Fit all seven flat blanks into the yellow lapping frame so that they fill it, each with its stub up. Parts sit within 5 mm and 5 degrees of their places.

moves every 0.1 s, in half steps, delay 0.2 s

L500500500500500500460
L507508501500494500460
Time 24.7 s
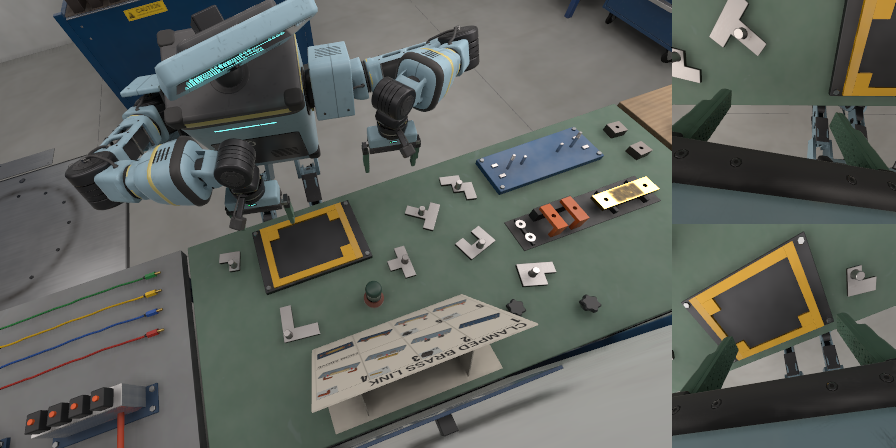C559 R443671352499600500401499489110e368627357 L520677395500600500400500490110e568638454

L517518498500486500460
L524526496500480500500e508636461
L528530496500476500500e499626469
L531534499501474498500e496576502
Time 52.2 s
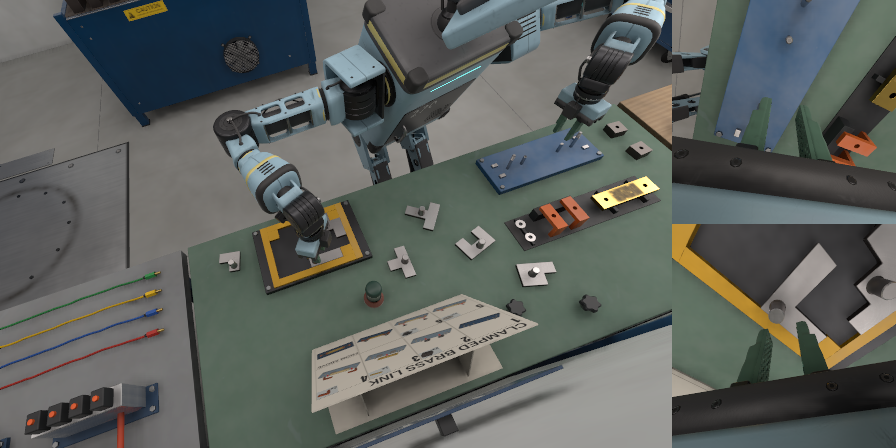C559 R475708348500600500536500593029e424653406 L645691426500600500550501413028e689628489

R610496498502554499500
R610498498500552500500
R610502498500552500500
R610506498502554499500
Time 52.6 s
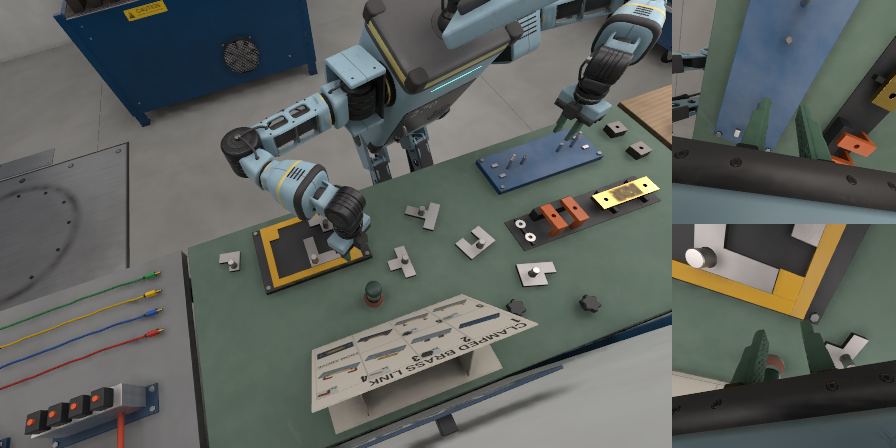C559 R498706347500600500570500571047e433653388 L645691426500600500550501413028e689628489

R607512498502556499500e575502424
R605518497500556500500e575498431
R582524497500548500500
R556528500500540500500
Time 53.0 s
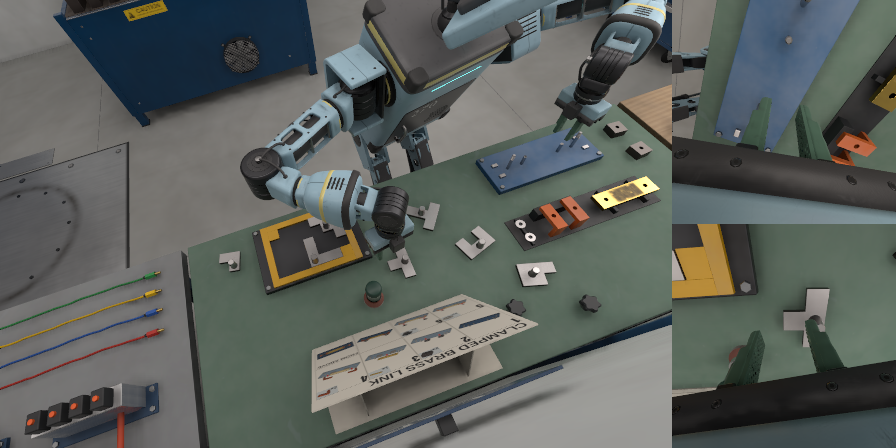C559 R519708347500600500590500543047e445653375 L645691426500600500550501413028e689628489

R528520501499524498500
hold
R500500500
hold
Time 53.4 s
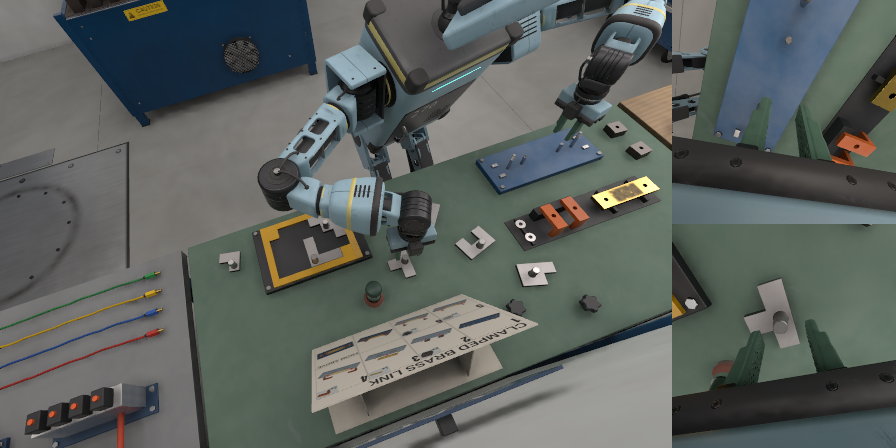C559 R529713347500600500598500520047e455654367 L645691426499600500550501413028e689628489

R500504500
R496522500
R494540501500500500490
R494546501
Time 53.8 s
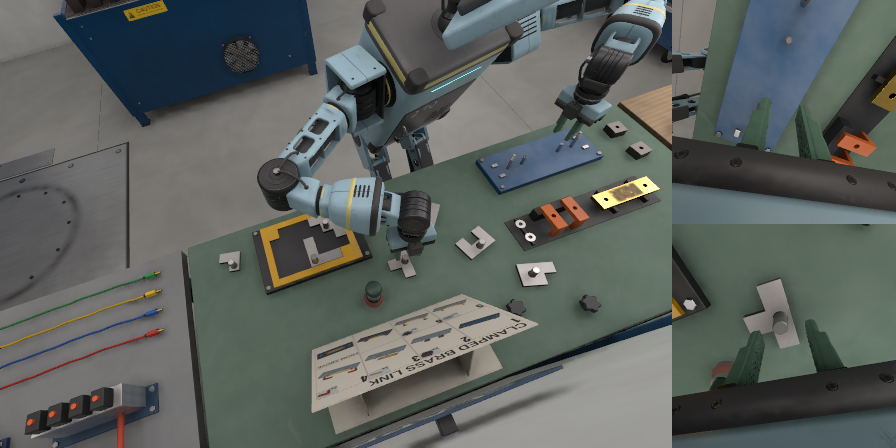C559 R529714347500600500598500520047e455654367 L645691426499600500550501413028e689628489

R498542501
R500524500
hold
R500500500500500500500
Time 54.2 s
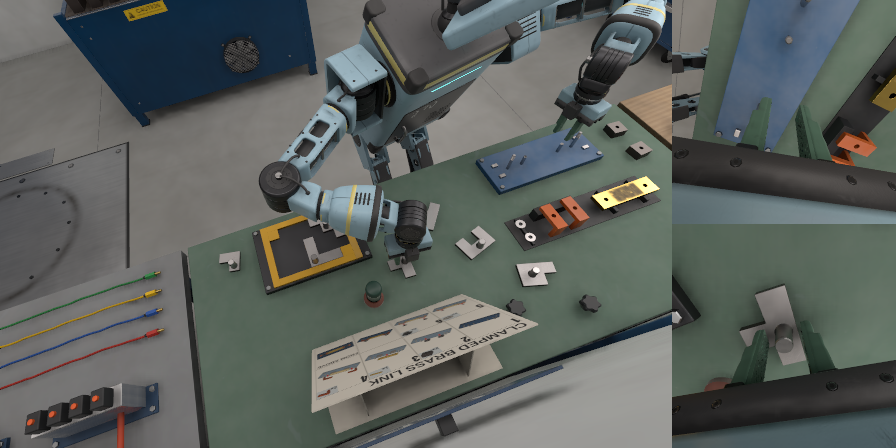C559 R528723347500600500598500520037e455657368 L645691426499600500550501413028e689628489

R500500500500500500464
hold
hold
hold
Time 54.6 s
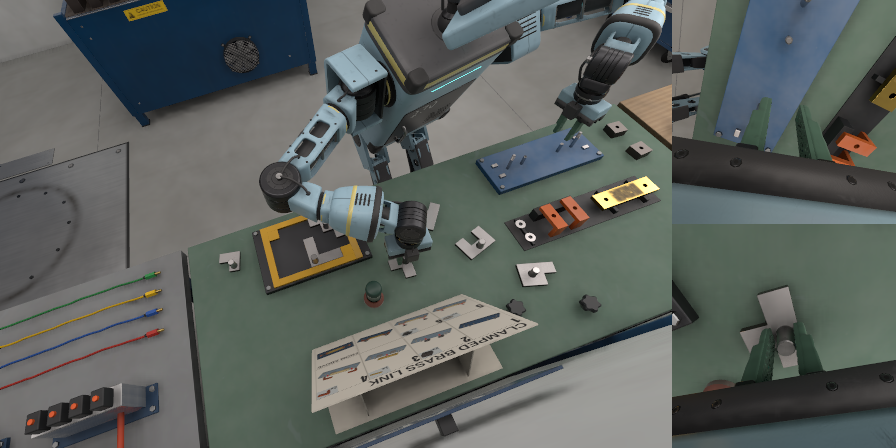C559 R528723347500600500598500520019e455658368 L645691426499600500550501413028e689628489

R500504500502500499500
hold
hold
R500470500
R496438500502504499500
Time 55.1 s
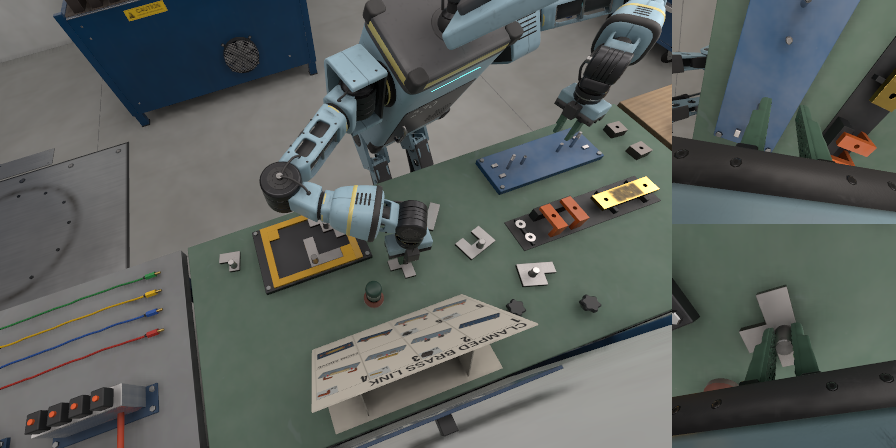C559 R528722347500600500598501520018e455658367 L645691426499600500550501413028e689628489

R472422506500532500500
R441428517500560500500
R416446524500574500500
R400464528500578500500
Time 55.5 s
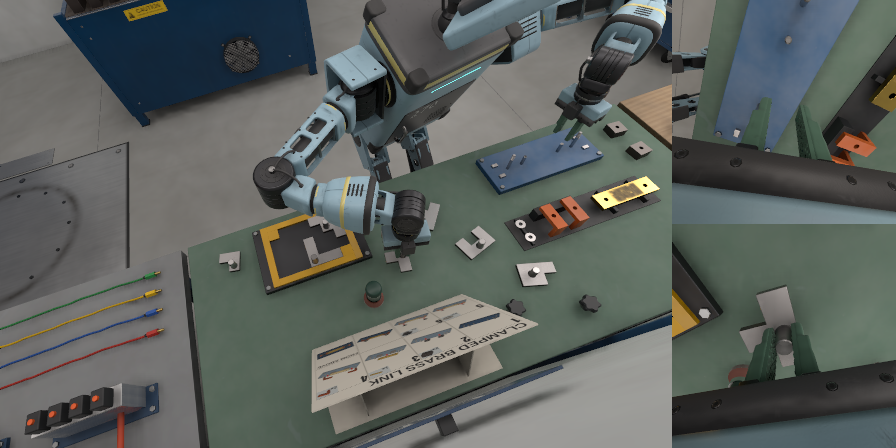C559 R524711348500600500600500504018e452655369 L645691426499600500550501413028e689628489

R395480528503578501500
R393488529503580501500
R394496531501580502500
R396504530501578502500e442502601
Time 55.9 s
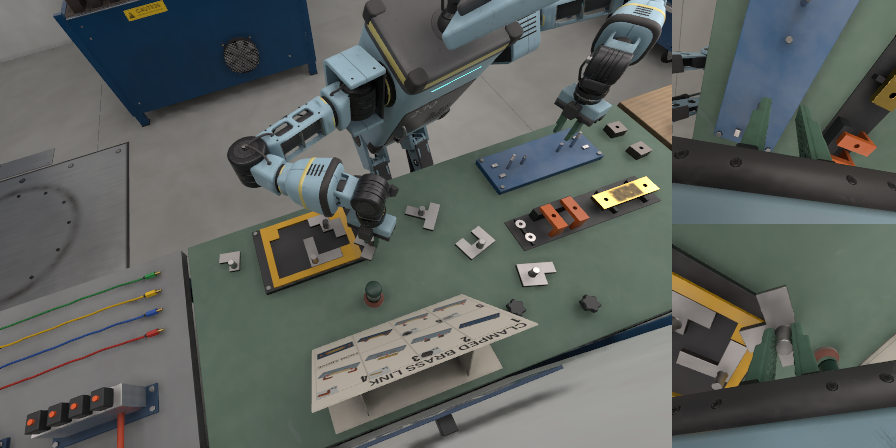C559 R500704355500600500581500442018e432653390 L645691426499600500550501413028e689628490

R405512525503576501500e455510594
R419524522502572499500
R453542514500548500500
R483552507501520502500
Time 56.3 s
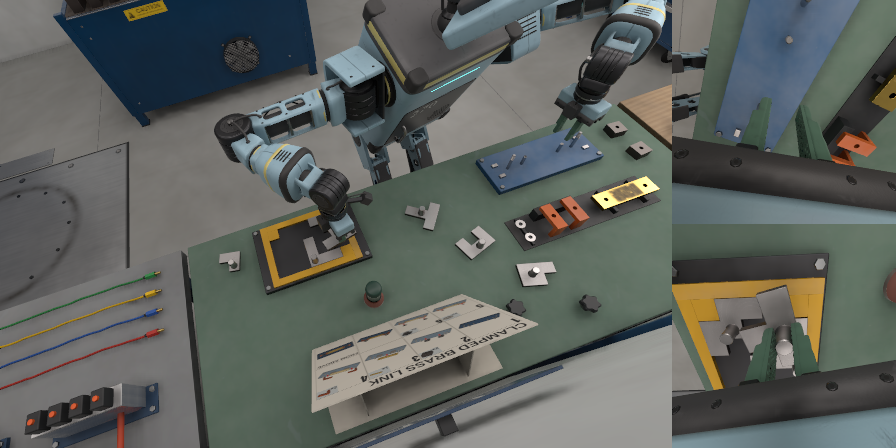C559 R480707361501600501537501407018e422654411 L645691426499600500550501413028e689628490

R500532500
R502510499500500500500
hold
hold
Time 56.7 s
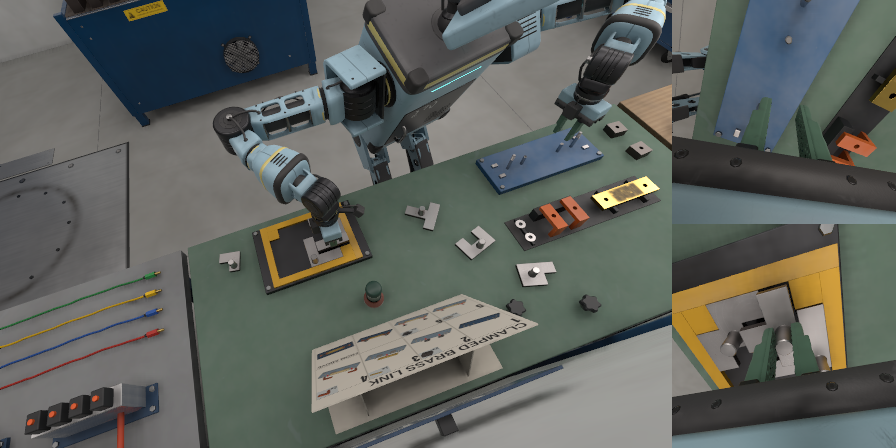C559 R478714361500600501529501404018e421653413 L645691425499600500550501413028e689628489

R500502500499500503500
R502508499
R502512499499500503500
R500514500
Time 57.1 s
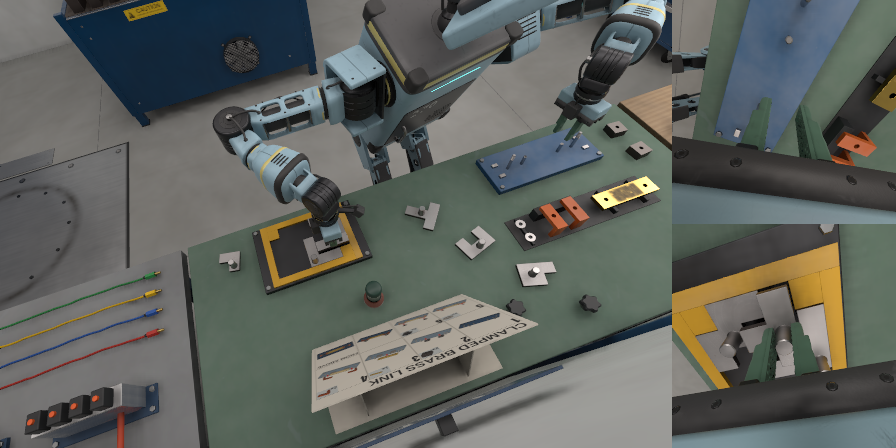C559 R478715362499600500528501404018e421653413 L645691426500600500550501413028e689628489

R500512500
R502508499
R502504499
hold
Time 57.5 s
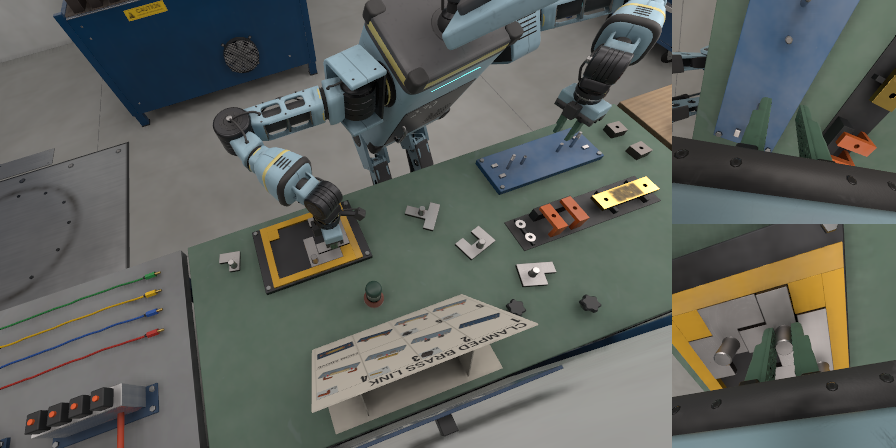C559 R478718361499600500528501404018e422653412 L645691426500600500550501413028e689628489

hold
R500500500500500500511
hold
hold
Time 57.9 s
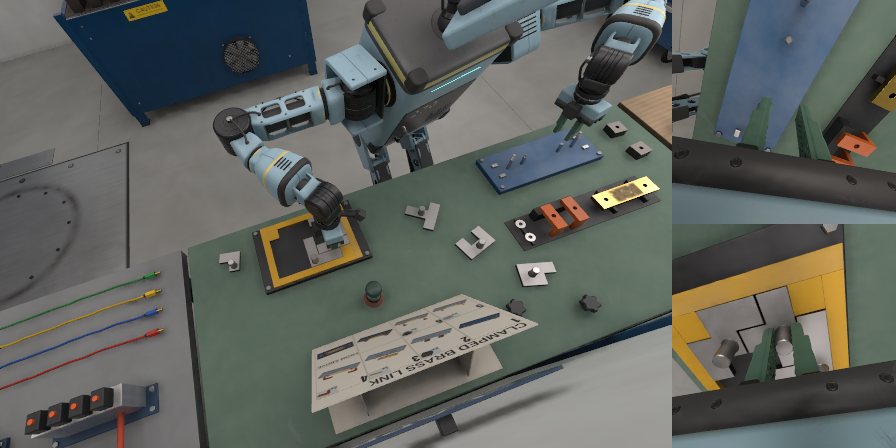C559 R478718361499600500528501404020e422653411 L645691426499600500550501413028e689628489

hold
R498484501
R496454500
R473442496e492506524
R435452489e488508542
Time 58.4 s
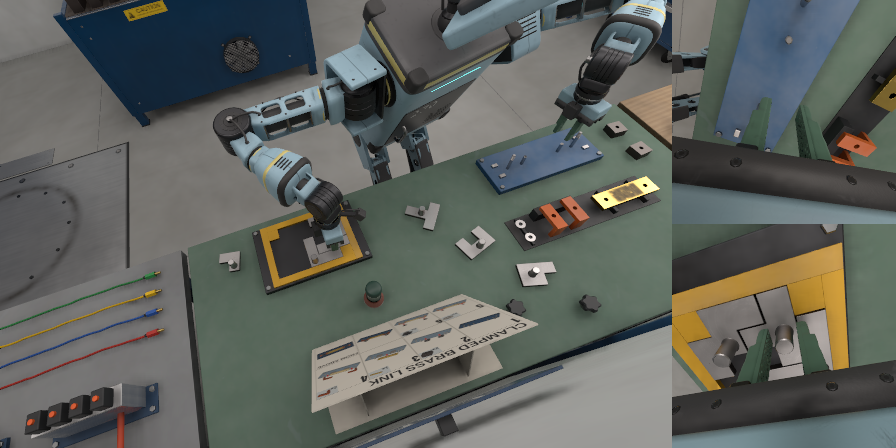C559 R478717361499600500528501404029e422653412 L645691426499600500550501413028e689628489

R405468482500500500517e486504555
R392480480e488500554
R390490481500500500500e491502548
R390494481e495500537
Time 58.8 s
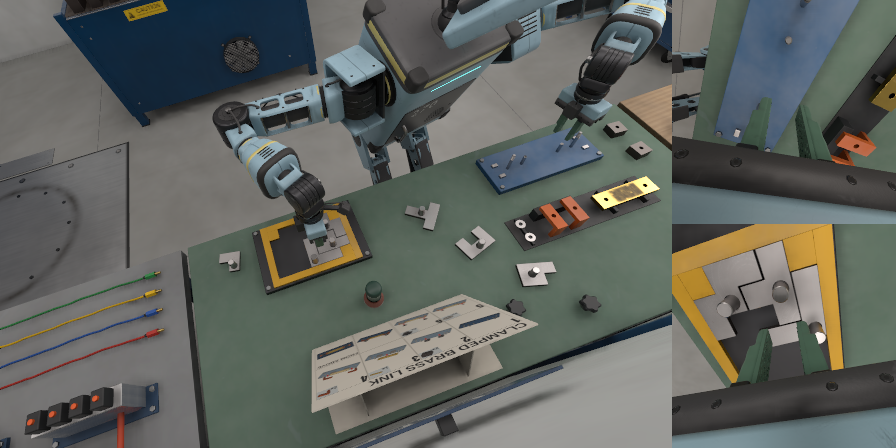C559 R466707359499600500528500404035e419653420 L645691426499600500550500413028e689628489

R389498482e497500524
R390500481e498500517
R390504481e499500507
R393508482498500501500e500500500
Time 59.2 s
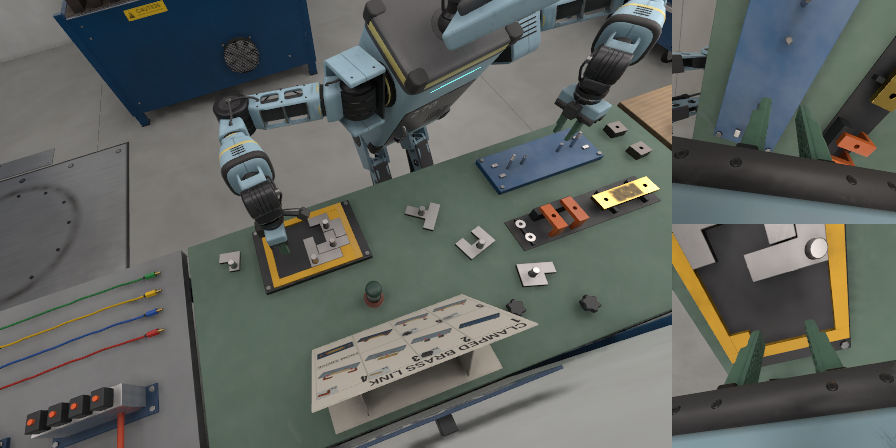C559 R442705355500600501529501404046e418654428 L645691426499600500550501413028e689628490

R393510482e501500493
R393516482e501502481
R407524483e502504478
R432532486
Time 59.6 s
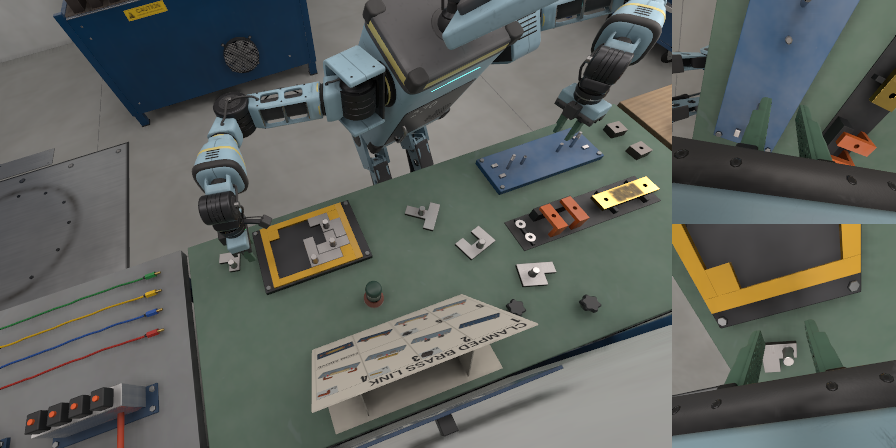C559 R416707351500600500529500404046e418654427 L645692426499600500550501413028e689628490

R460528492
R484514495
hold
hold
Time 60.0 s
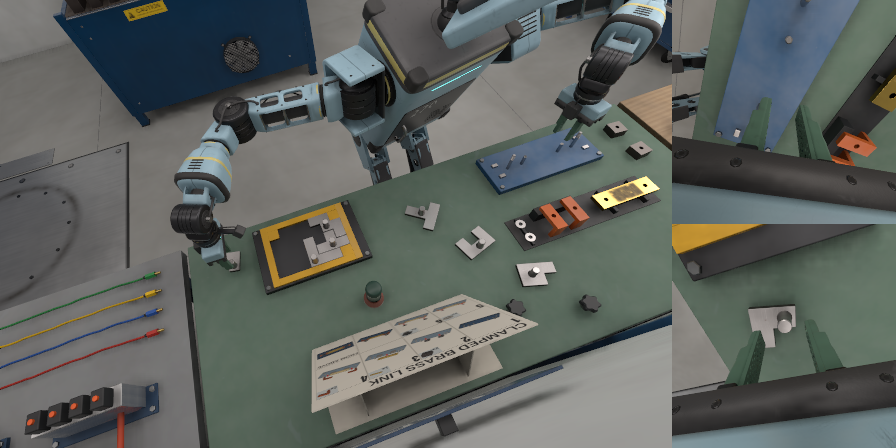C559 R403713349501600500529500404046e419654424 L645691426499600500550501413028e689628489

R500500500
R500512500
R504534500
R507546501500500500490
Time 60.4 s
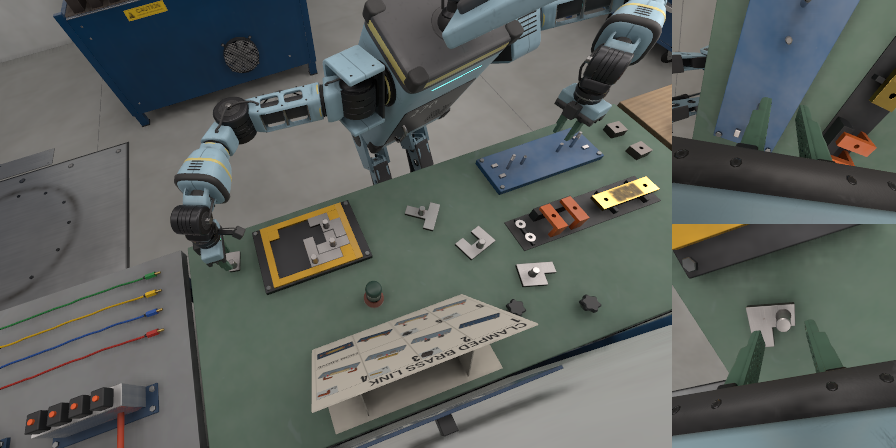C559 R403713349500600500529500404046e419654424 L645691426499600500550501413028e689628489

R505546502
R503532501e501508497
R500514500e501510502
hold
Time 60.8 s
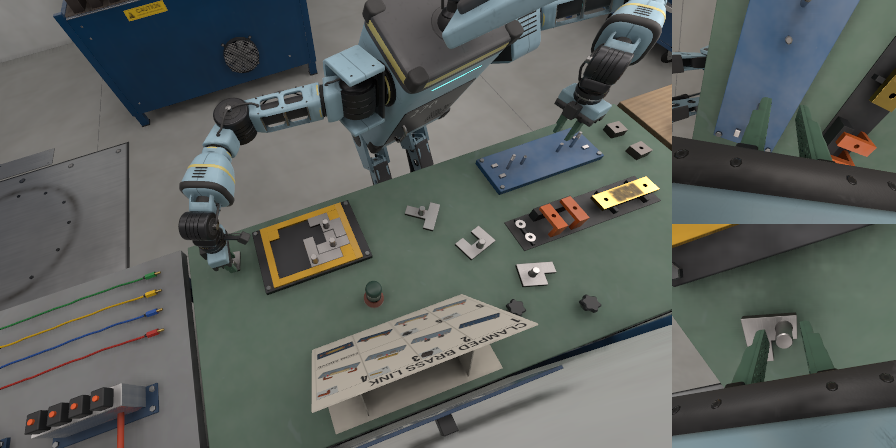C559 R404721349500600500529500404036e419655424 L645691426499600500550501413028e689628489

hold
R500500500500500500465
R500500500
hold
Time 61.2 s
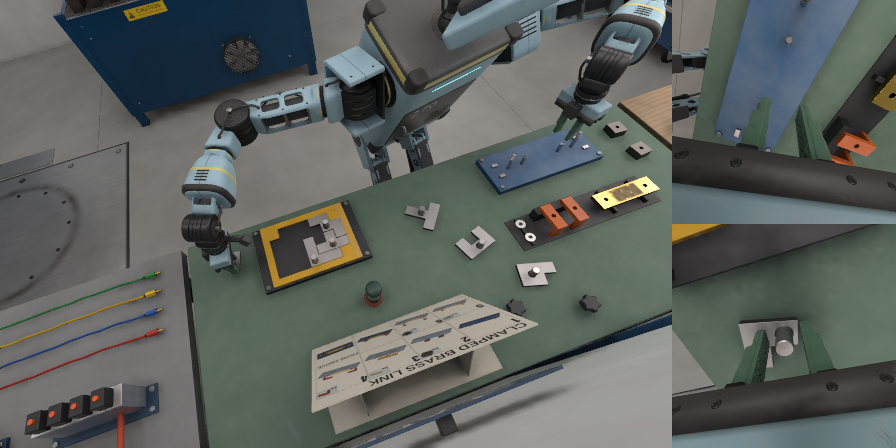C559 R404723349500600500529500404036e419656424 L645691426499600500550501413028e689628490

hold
hold
hold
hold
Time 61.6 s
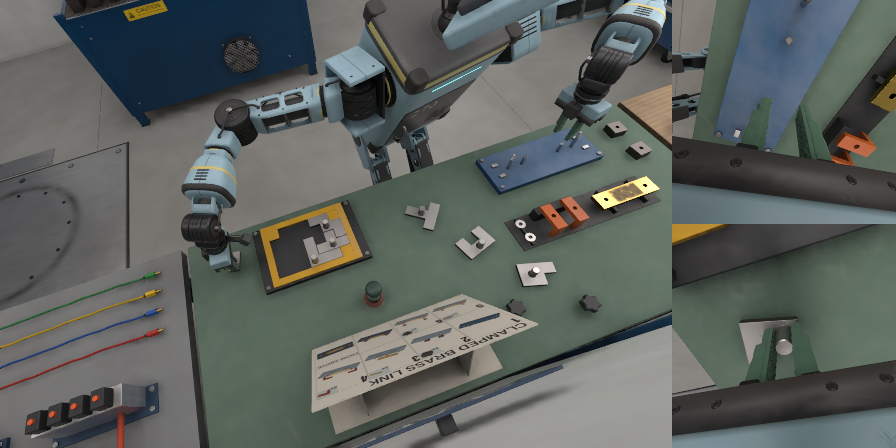C559 R404722349500600500529500404017e419656423 L645691426499600500550501413028e689628489

hold
R500472500
R505442502
R529424507500496500500
R559424517500492500500e496492522
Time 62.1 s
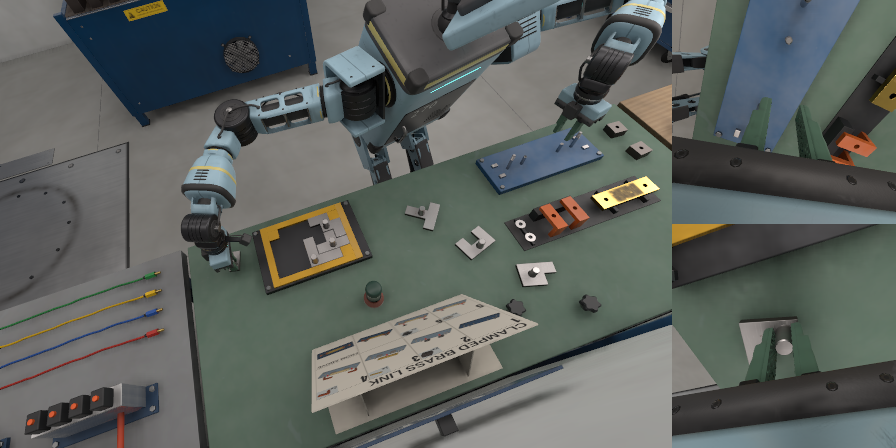C559 R404719349500600500529500404017e419655425 L645691425500600501550501413028e689628489

R585442523500492500500e496498527
R598462527500492500500e498498522
R604478529503492501500e499498519
R608484529503490501500e499500507
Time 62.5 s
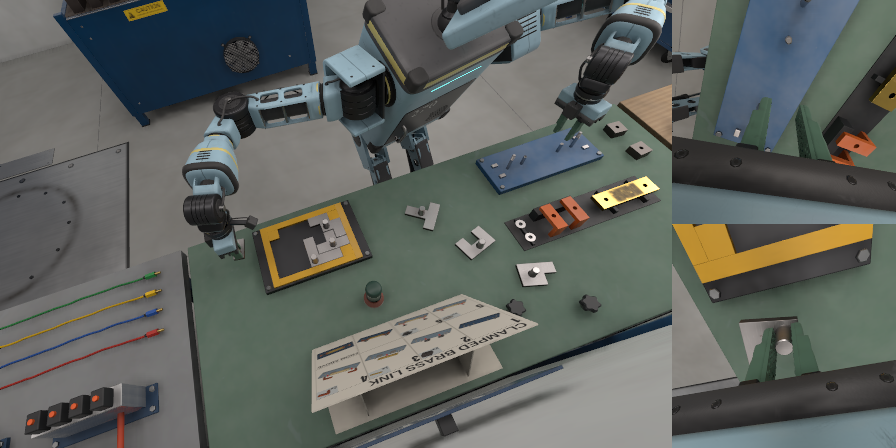C559 R418705353499600499533499406017e418653431 L645691426500600500550501413028e689628489

R608490529502490499500e500500500
R611496530502492499500e500500496
R609502531502492499500e501500488
R609506531500490500500e502500478
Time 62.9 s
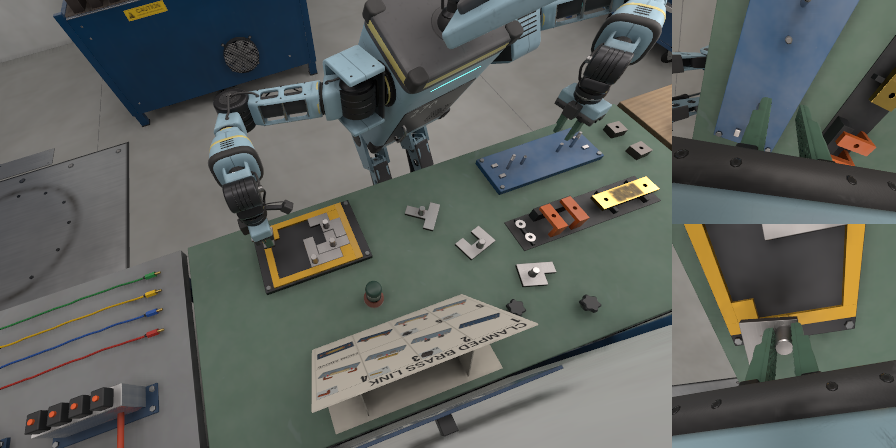C559 R438702358498600500539500408017e418653432 L645691426500600500550500413028e689628489

R605518528500490500500e504500469
R594532525502490499500e504500464
R559548517e504502473
R522552507
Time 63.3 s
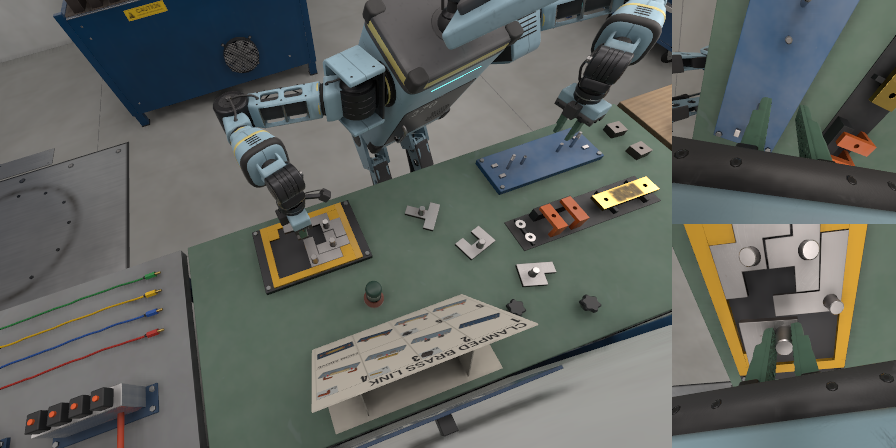C559 R463705365498600500546501411017e418653426 L645692426499600501550501413028e689628489

R503534501500500500500
R500512500
hold
hold
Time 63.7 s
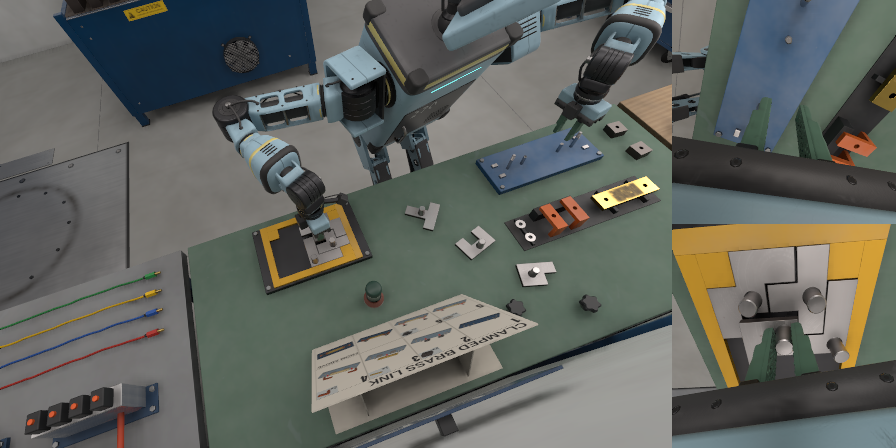C559 R468714366498600500547501412017e419653424 L645691426500600500550501413028e689628489

R501504502
R499510503
R500514500
R500514500
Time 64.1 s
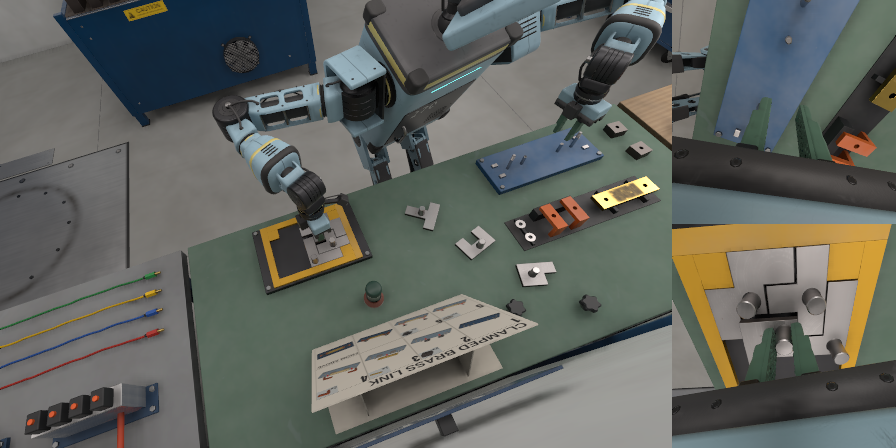C559 R468715366498600500547501412017e419653424 L645691426499600500550501413028e689628489

R500512500
R500510500
R501504497
hold
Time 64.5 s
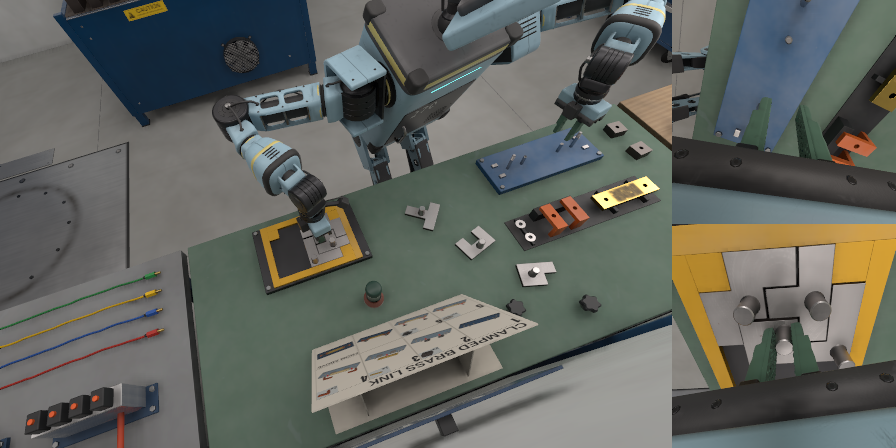C559 R468718366498600500547501412017e419653424 L645691426499600500550501413028e689628489

R500500500
hold
R500502500500498500511
hold
hold
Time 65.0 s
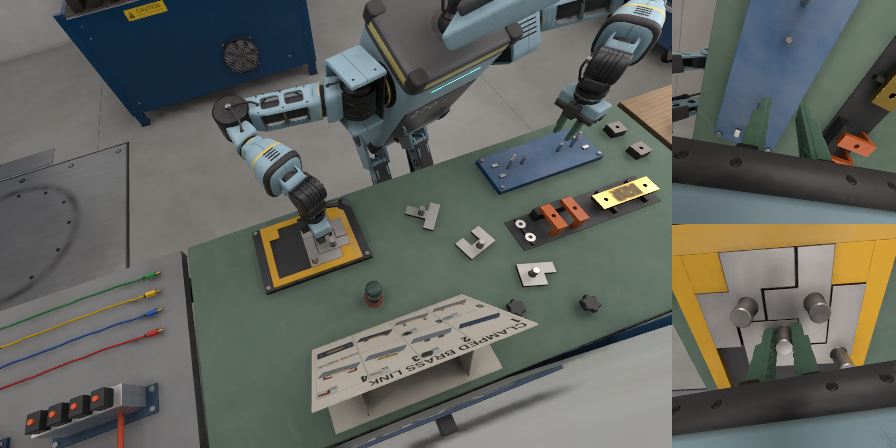C559 R468718366498600500547501412017e419653423 L645691426499600500550501413028e689628489

hold
R500494500
R501470502
R509446500500494500500
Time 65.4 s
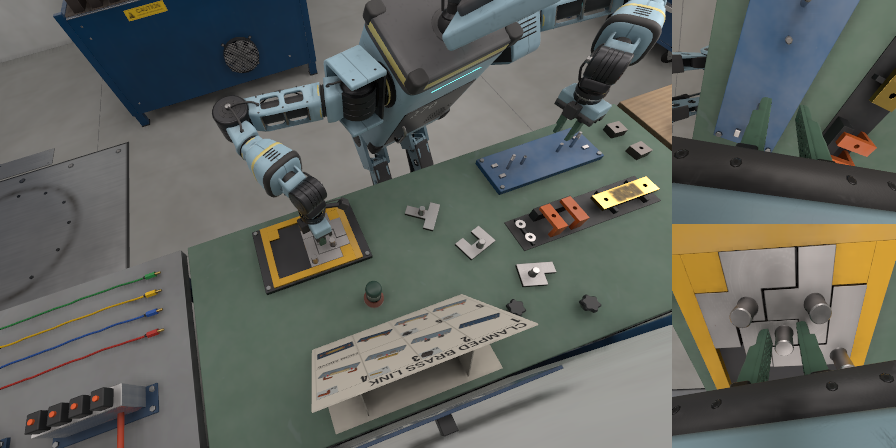C559 R468719366498600500548501412028e419653423 L645691426499600500550501413028e689628489

R538448496500482500500e505506470
R571460492502470499518e514508436
R593474492502464499500e524504413
R603484493500464500500
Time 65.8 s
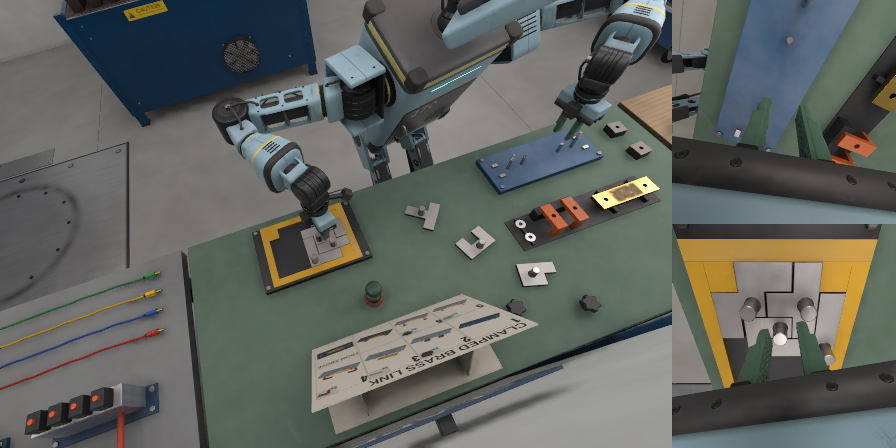C559 R476708365499600500558501419034e420653417 L645691426500600500550500413028e689628490

R608488499500464500500
R608492507502464499500
R606496512501466497500
R606498521501466497500
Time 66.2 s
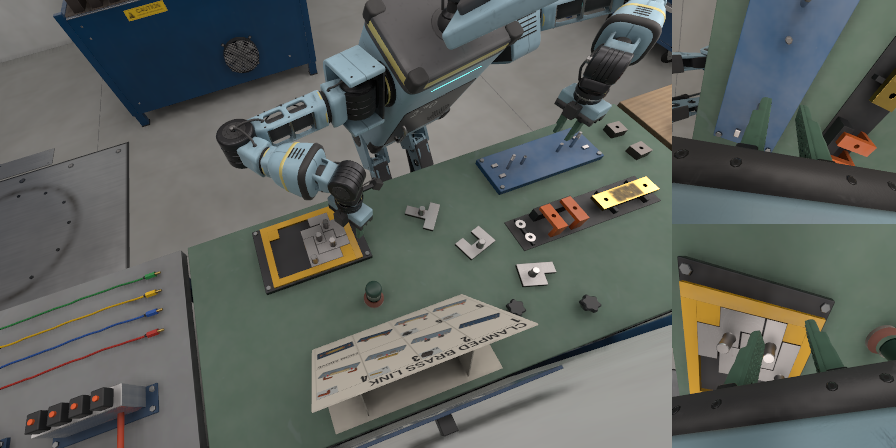C559 R495705365498600500576501435046e426653401 L645691426500600500550501413028e689628489

R604502531500466500500
R599504538500466500500
R597508546501464497500e584498424
R593510553501464497500e596496429
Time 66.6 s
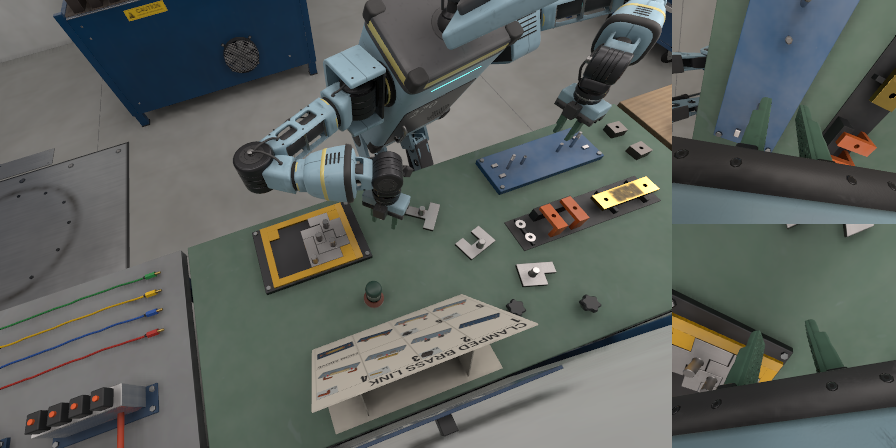C559 R518705369498600499590501456046e440653380 L645691426500600500550501413028e689628489

R588514555502466499500e601502435
R584520557502466499500e603510443
R565528547501468497500e586514461
R542532532499474498500
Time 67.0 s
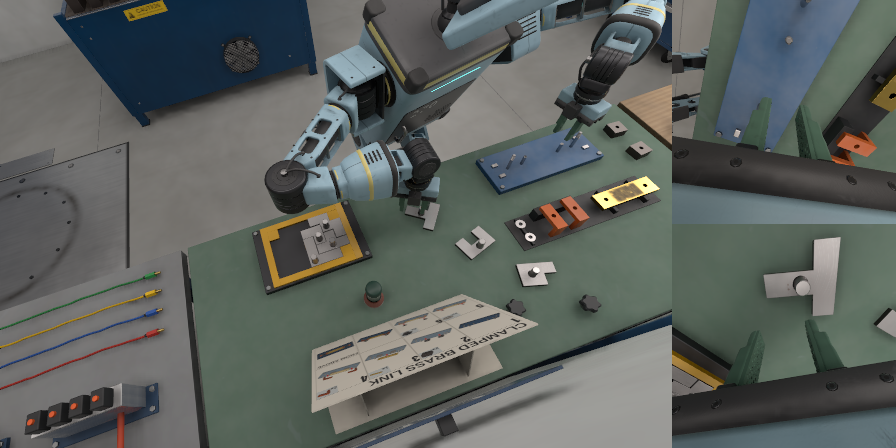C559 R538708380499600500598501482046e460653364 L645691426500600500550501413028e689628489

R520520517500486500500
hold
hold
hold
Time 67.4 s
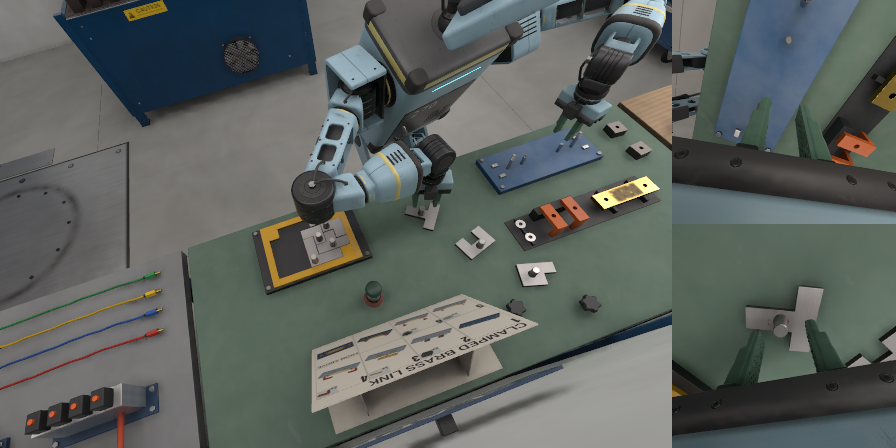C559 R546713386499600500600501497046e475656358 L645691426500600500550501413028e689628489

hold
hold
R496522497
R493544495499498498490
R493550495
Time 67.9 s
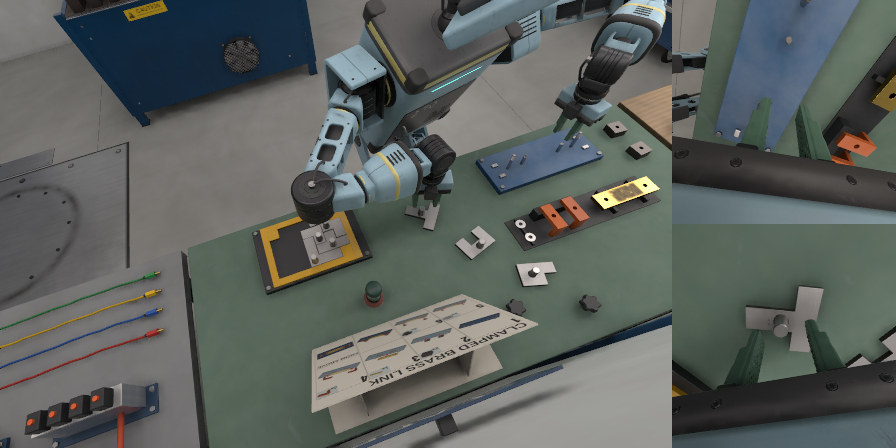C559 R546713386500600500600500497046e475656358 L645691426499600500550501413028e689628489

R496540497
R498524501
hold
hold
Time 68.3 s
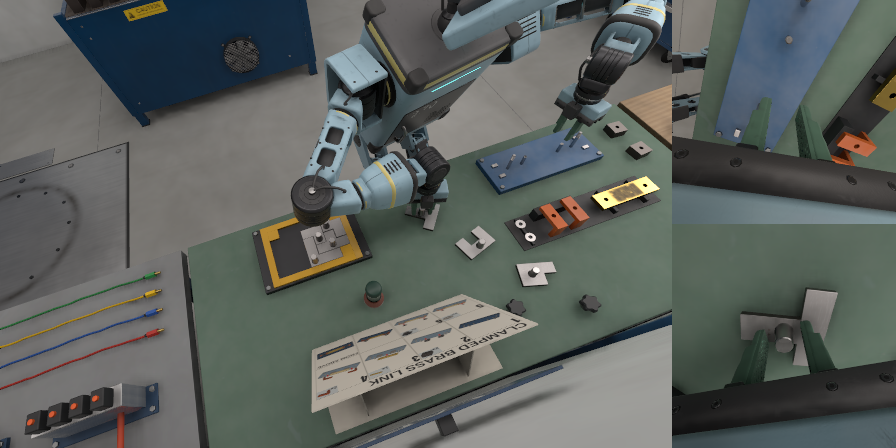C559 R544723385500600500600500498037e473661359 L645691426499600500550501413028e689628489

R500500500502500499464
hold
hold
hold
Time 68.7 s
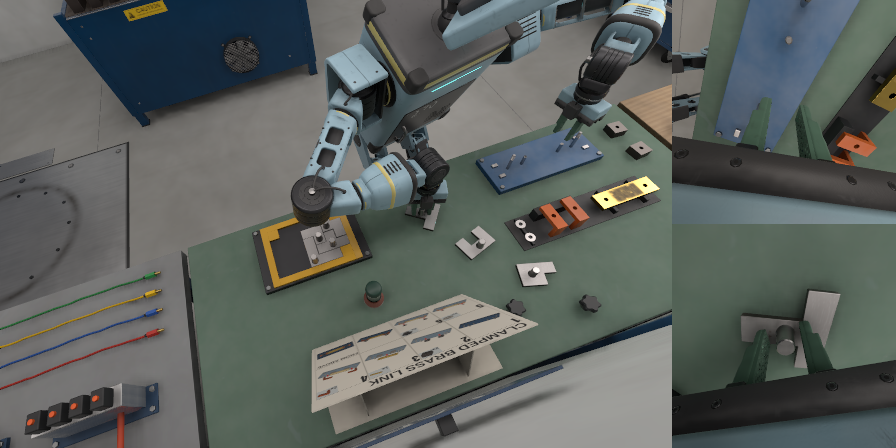C559 R544723385500600500600500498020e472661359 L645691426499600500550501413028e689628489

hold
hold
R500474500
R498444496499496498500
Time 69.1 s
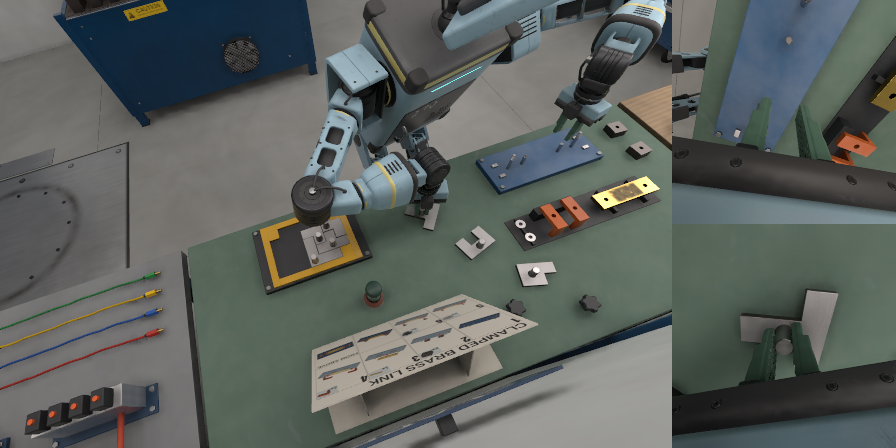C559 R544722385500600500600500498018e473661359 L645691426499600500550501413028e689628489

R482426478499476498500e470456511
R462428459500454500500e440456523
R443442440500444500500e420470538
R431462430499442498500e415484549
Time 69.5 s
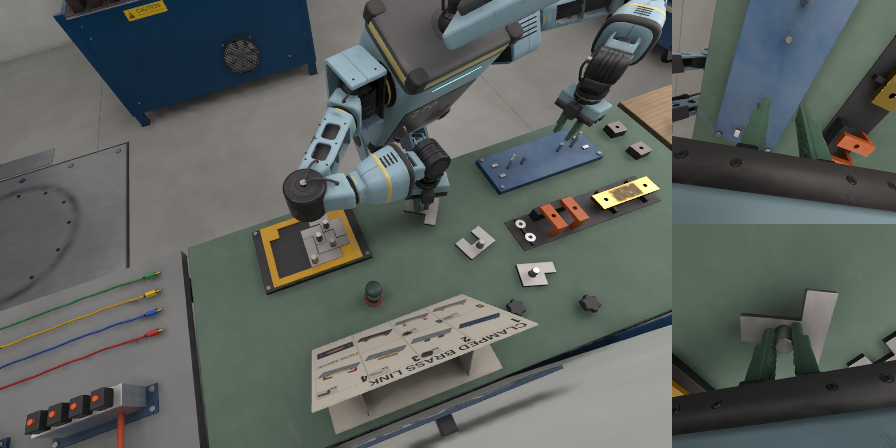C559 R542711382500600500599500510018e470656360 L645691426499600500550501413028e689628489

R426474428497442499500
R421478431497444499500
R417482437498442501500
R413486442500440500500
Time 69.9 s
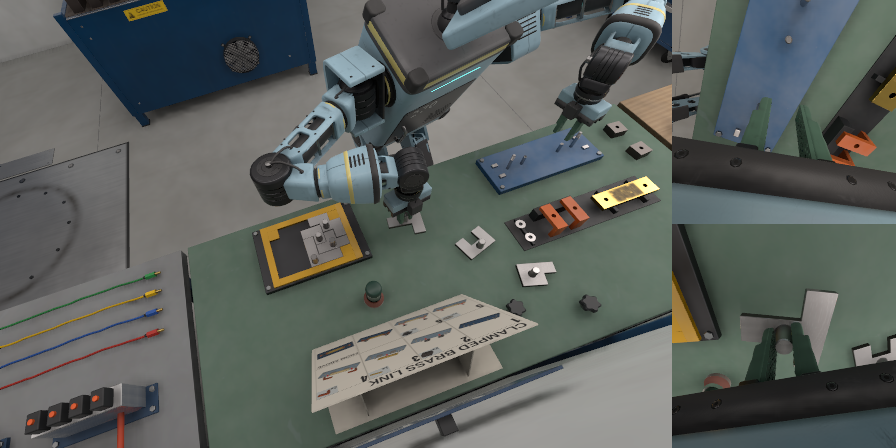C559 R524703366500600501584500555018e448652373 L645691426499600500550501413028e689628489

R409490451500440500500
R403490461498440501500
R398492475498438501500
R394496488498438501500
